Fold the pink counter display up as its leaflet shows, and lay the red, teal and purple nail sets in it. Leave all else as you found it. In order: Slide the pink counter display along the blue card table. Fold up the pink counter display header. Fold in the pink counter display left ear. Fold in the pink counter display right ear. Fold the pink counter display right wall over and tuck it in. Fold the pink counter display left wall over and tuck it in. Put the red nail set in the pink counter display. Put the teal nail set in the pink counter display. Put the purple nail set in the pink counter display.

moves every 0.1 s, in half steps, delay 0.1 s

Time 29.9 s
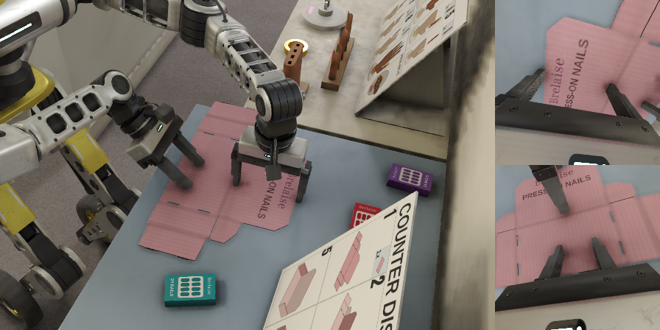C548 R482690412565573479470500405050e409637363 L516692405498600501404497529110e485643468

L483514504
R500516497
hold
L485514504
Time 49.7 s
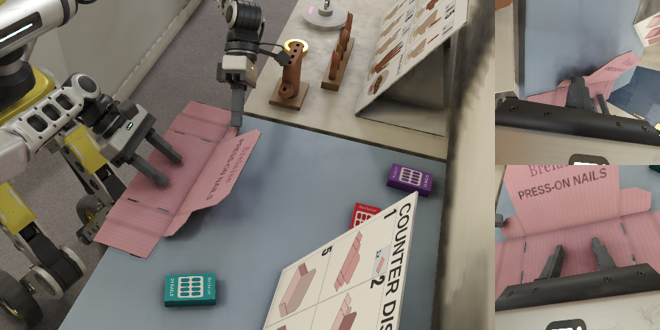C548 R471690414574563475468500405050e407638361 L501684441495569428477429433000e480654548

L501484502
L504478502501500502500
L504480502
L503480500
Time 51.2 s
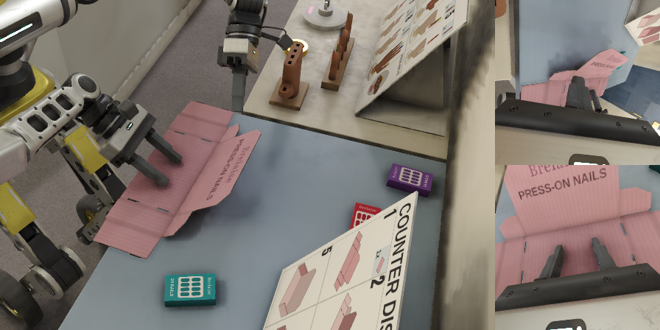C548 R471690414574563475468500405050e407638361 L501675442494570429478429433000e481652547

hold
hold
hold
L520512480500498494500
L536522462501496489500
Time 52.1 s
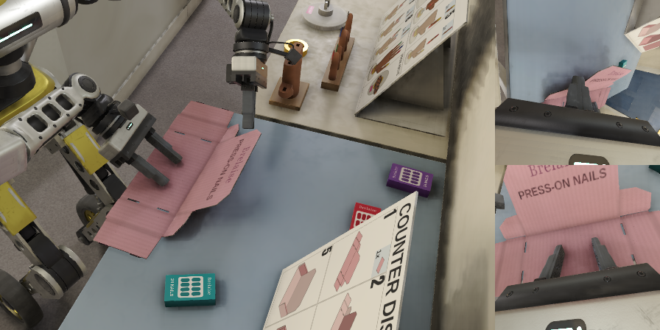C548 R471690414574563475468500405050e407638361 L508682434499570429475431432000e484658539

L508522478e507508481
L501514476e507508481
L498512476e506510482
L496508477
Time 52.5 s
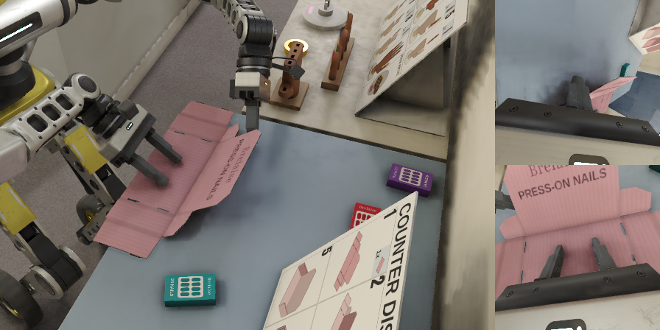C548 R471690414574563475468500405050e407638361 L509687429499570429475431432000e486660535

L493500482
L491490489
L486480493
L482472497
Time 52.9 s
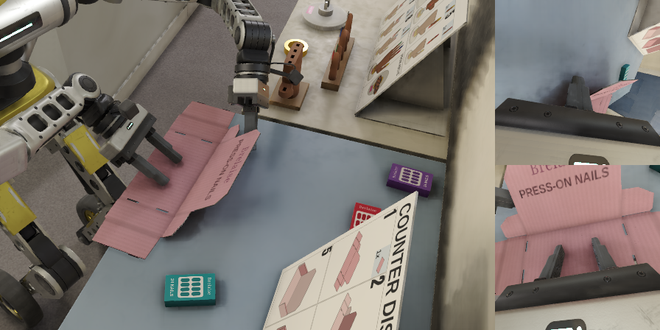C548 R472690414574563475468500405050e407637361 L507686427499570429475431432000e486660533

L480468504
L477464507
L472466508
L465472508
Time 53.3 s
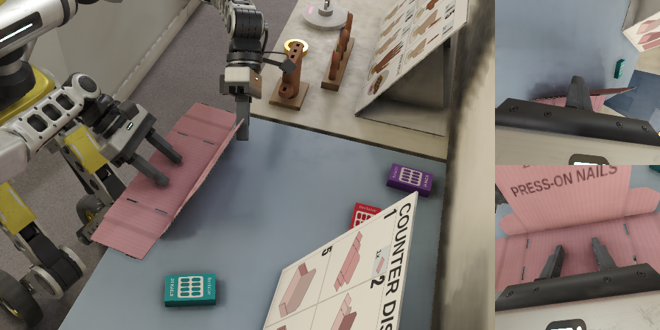C548 R471690414574563475468500405050e407637361 L503679428499570429475431432000e486657535

L461474509
L458476512
L455482512
L455488512
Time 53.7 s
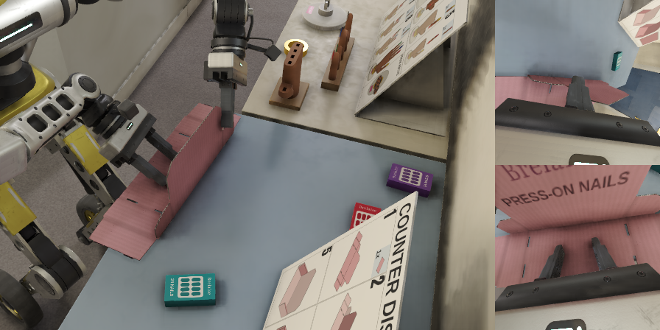C548 R471690414574563475468500405050e407638361 L494674431500570429475431432000e485655539

L459494511
L468500511
L474502509
L478502508
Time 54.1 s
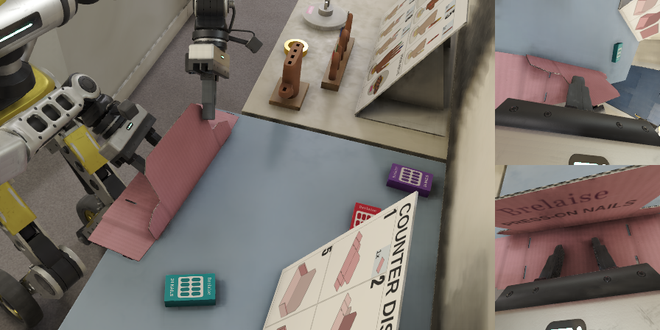C548 R471690414574563475468500405050e407637361 L486673433500570429475431432000e484654542

L478504508
L478506508
L482506507
L488506505
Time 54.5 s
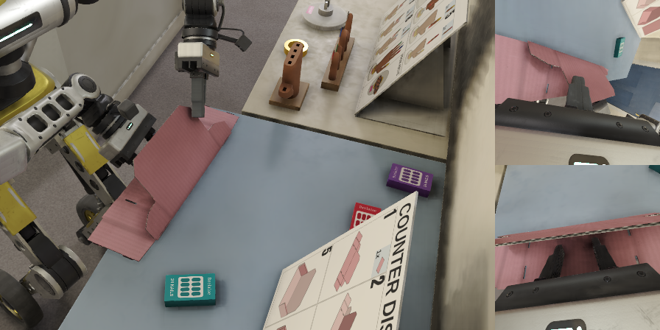C548 R471690414574563475468500405050e407637361 L482674435499570429475431432000e482653544

L491506502
L493506501
L496504501
hold
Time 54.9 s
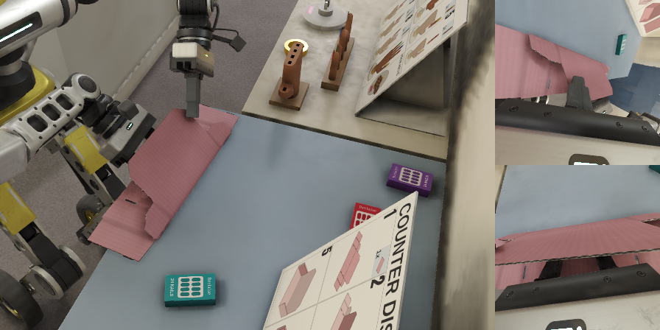C548 R471690414574563475468500405050e407637361 L480674436499570429475431432000e482653545

hold
hold
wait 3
L509498492
L518494487500498500500
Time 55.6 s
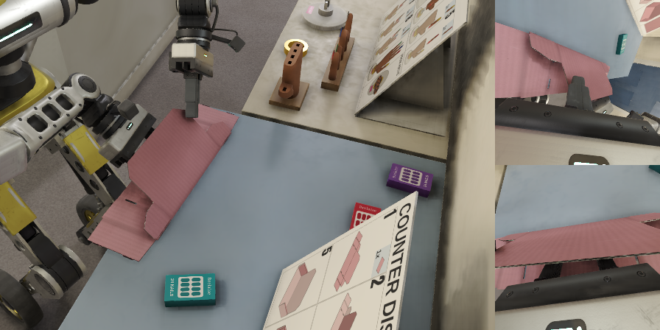C548 R471690414574563475468500405050e407637361 L480674435499570429475431432000e482653544

L524494485
L525494487
L527494488
L527494488
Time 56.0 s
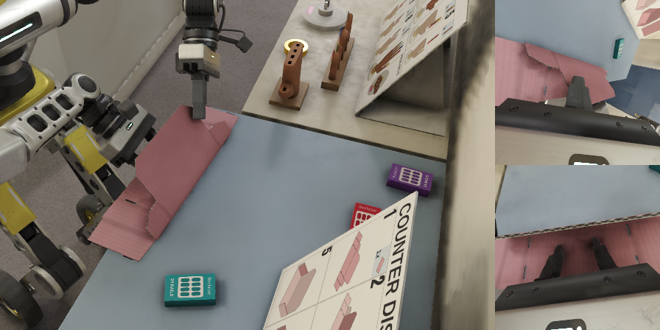C548 R471690414574563475468500405050e407637361 L485673433500570429476431432000e484654541

L527498488
L528502487e507498489
L529504488
L529504488
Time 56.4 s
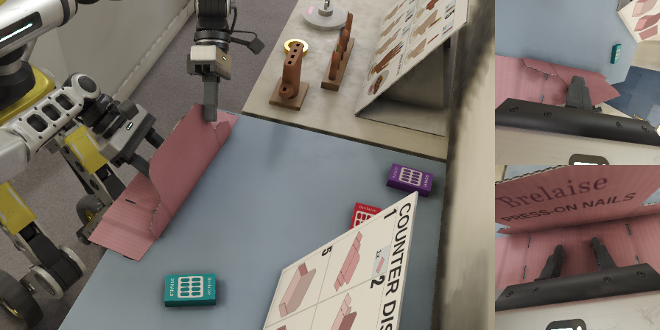C548 R471690414574563475468500405050e407637361 L490672430500570429476431432000e486654538

L530506486
L530508486
L527508488
L522510489
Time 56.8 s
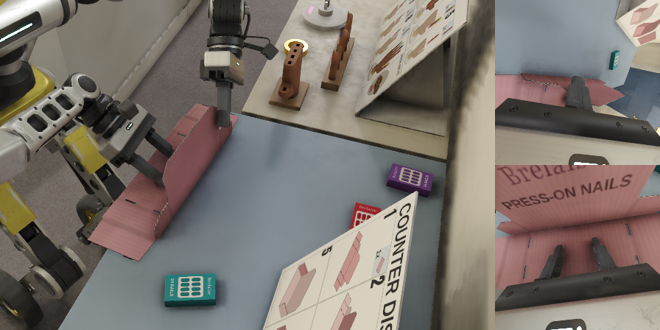C548 R471690414574563475468500405050e407637361 L496674427500570429475431432000e487656535

L515508493
L509506495
L506504498
hold
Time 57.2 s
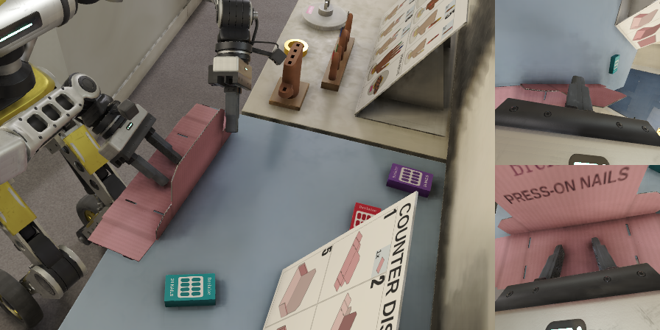C548 R471690414574563475468500405050e407637361 L499675426500570429476431432000e487656533

hold
hold
L507504496
L513508494498500501500
L518512493
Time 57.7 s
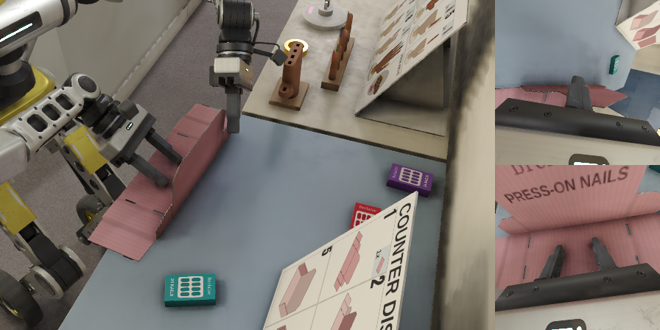C548 R471690414574563475468500405050e407637361 L500675425500570428476431432000e487657533

L520516493
L519518495
L516518497
L513516497
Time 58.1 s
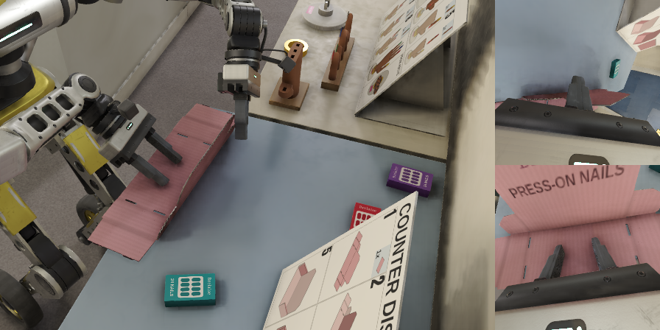C548 R471690414574563475468500405050e407637361 L504679424499569428476430433000e487658532

L513514497
L510512497
L507510499
L504508499
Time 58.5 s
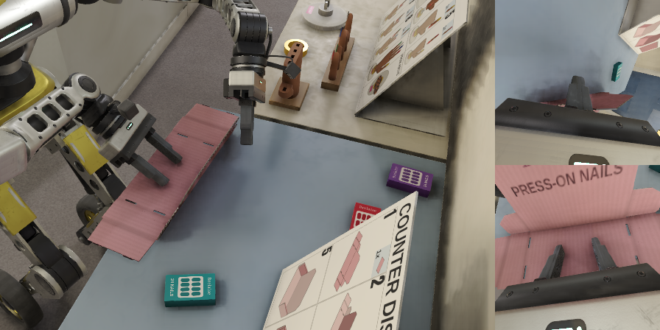C548 R471690414574563475468500405050e407637361 L506681424499569428476430433000e487659531

hold
hold
hold
L494492500502508499500
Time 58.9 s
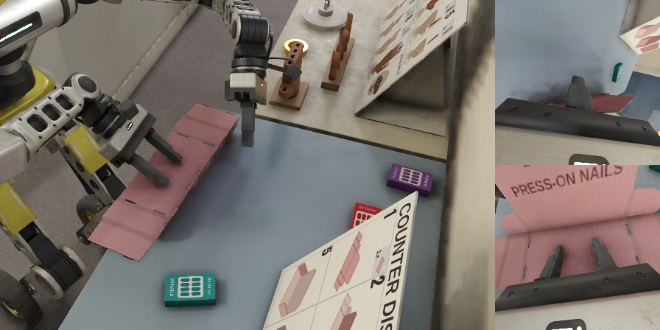C548 R471690414574563475468500405050e407637361 L507682424500569428476430433000e487659531

L486484502502516499500
L480480504
L477480507500504500500
L472478508
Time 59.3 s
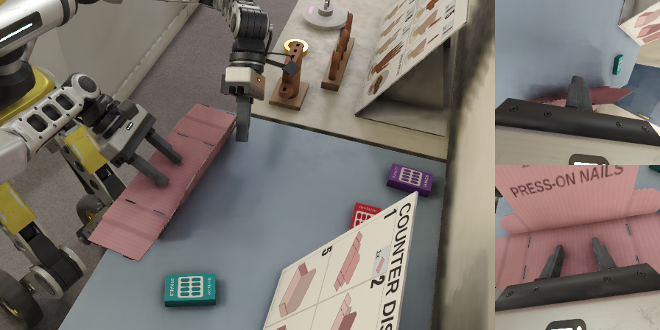C548 R471690414574563475468500405050e407637361 L502678425495570429470431434000e488658531

L464480510
L456484513
L453488516
L458494515
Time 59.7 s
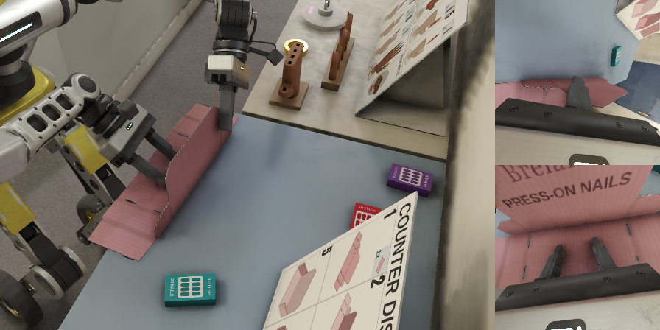C548 R471690414574563475468500405050e407637361 L493674428495570429470431434000e486656535

L463500515
L469506513
L475510511
L476512509
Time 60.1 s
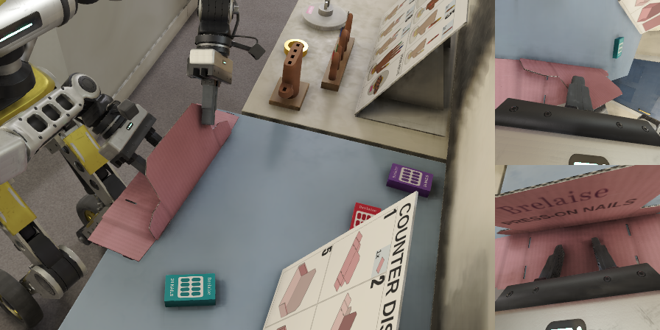C548 R471690414574563475468500405050e407637361 L486675431495570429470431434000e485655539

L481512508
L487510506
L491508505
hold
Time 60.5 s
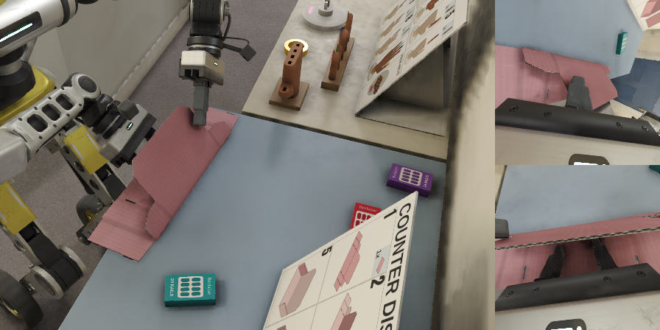C548 R471690414574563475468500405050e407637361 L483676432495570429470431434000e483655542

hold
hold
R497512500 L500502500
R494506500 L497504500
R488502502 L496506501
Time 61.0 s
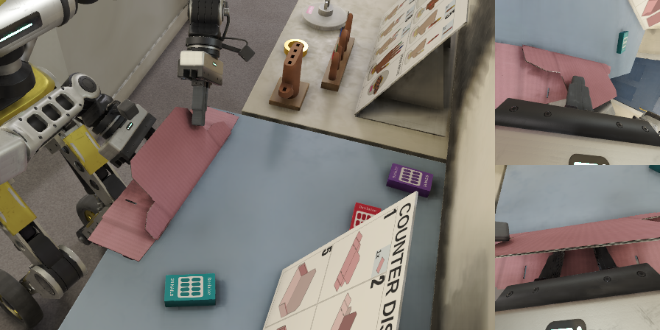C548 R471690414573564476468500405050e407637361 L483677432495570429470431434000e483655542

R481498505 L494508502
R469496513 L494510502
R459494519 L491512502
R447494524 L490516503
